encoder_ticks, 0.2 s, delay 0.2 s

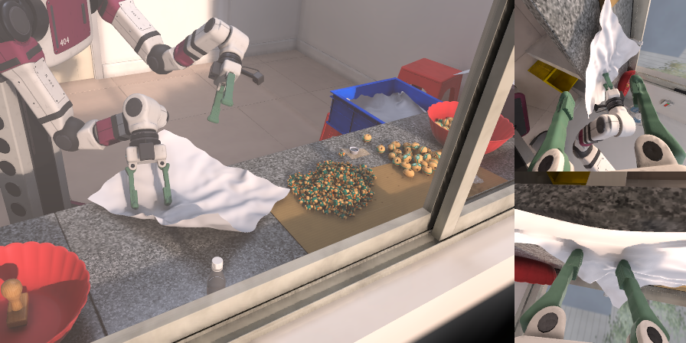R joints 20 -2 99 -41 -95 -125, 473 -344 770, 34 -61 -71, 87 49 0, 55. L joints 51 -8 82 50 -94 70, 548 -78 883, 9 -83 -55, 45 -46 77, 90. Torso joints 628. Camera 845 -1125 1433, -15 82 -56, 97 23 8
2271,2025,3174,1579,970,624,55,2629,1961,2983,2621,975,2848,90,628

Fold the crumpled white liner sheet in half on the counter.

2271,2026,3173,1580,970,625,55,2630,1961,2982,2621,975,2847,90,628
